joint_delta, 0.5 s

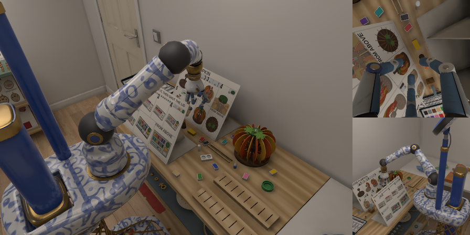R joints 27 52 58 93 -48 64 -80, 554 93 169, 0 0 -100, -57 82 0, 41, tips 0 -28 146, 25 14 147, -25 14 147. Torso joints 589. Base. Camera -58 -645 821, 45 66 -60, 80 -60 -6

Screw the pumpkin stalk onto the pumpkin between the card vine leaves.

R436547485521444462441500t500500500i500500500m500500500 B500500500
